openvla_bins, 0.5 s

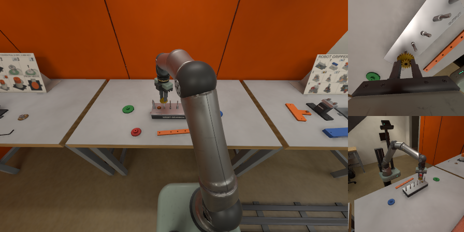R -66 -112 733, -6 71 71, 70 53 -48, 26. Camera 615, 0 -66 -75

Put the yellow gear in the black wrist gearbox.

128 153 156 127 128 128 0
